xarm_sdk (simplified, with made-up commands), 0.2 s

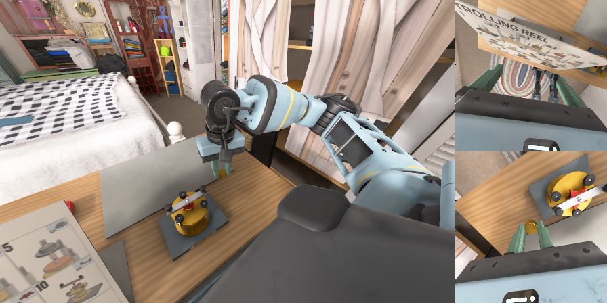R 418 -248 179, 1 0 -100, 33 94 0, 25. L 436 283 338, 0 0 -100, 0 -100 0, 110. Base. Head -42 39. Camera 178 -57 503, 58 -52 -63, -66 -75 0
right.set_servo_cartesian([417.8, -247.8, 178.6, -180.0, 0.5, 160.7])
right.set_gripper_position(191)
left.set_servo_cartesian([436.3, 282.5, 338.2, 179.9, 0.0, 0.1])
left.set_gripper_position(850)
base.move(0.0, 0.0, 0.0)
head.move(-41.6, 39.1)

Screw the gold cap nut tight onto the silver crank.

right.set_servo_cartesian([426.7, -195.6, 178.6, -180.0, 0.5, 177.7])
right.set_gripper_position(118)
left.set_servo_cartesian([436.3, 282.6, 337.9, 179.9, 0.0, 0.1])
